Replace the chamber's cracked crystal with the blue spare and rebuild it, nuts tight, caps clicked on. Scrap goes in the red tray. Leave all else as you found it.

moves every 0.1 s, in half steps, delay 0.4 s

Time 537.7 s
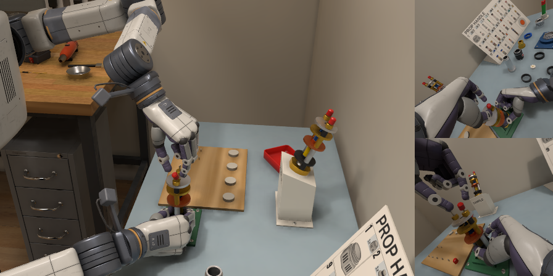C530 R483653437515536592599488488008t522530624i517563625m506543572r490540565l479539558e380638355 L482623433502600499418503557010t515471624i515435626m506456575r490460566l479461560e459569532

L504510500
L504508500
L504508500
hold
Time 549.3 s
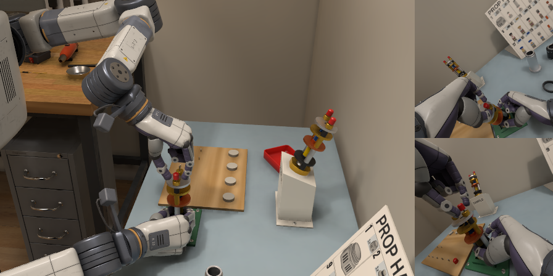C530 R483653437515536592599488488008t522530624i517563625m506543572r490540565l479539558e380638355 L482625434511599503401510511009t515471625i515436625m506457571r490459564l478461558e457567518

Lm500500502r500501501
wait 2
L504504498
Lt500495500i501505500
hold
Lt500495500i501505500
Lt500495500i501505500
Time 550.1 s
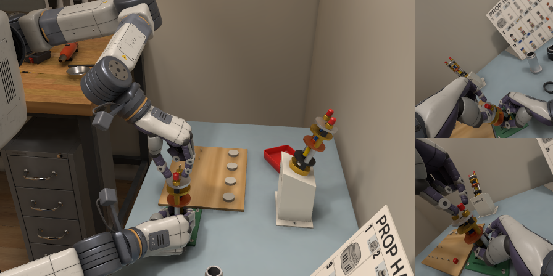C530 R483653437515536592599488488008t522530624i517563625m506543572r490540565l479539558e380638355 L482625434511599503401510511009t515471625i515436625m507457574r490460566l479461559e457567518

Lt500497500i500505500
Lt500498499i500502499
Lt501493497i501507497m500500499r500500499l500500499
Lt501488496i502511496m500500497r500500497l500500497
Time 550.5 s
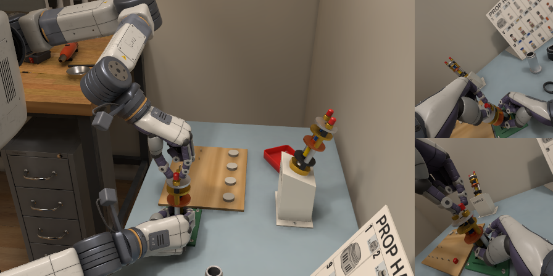C530 R483653437515536592599488488008t522530624i517563625m506543572r490540565l479539558e380638355 L482625434511599503401510511002t515466625i516441626m507457574r490460566l479461559e457567518

Lt501486496i502512496
Lt501487496m500500497r500500497
Lm500500497r500500497l501499498
Lm500500497l501499498
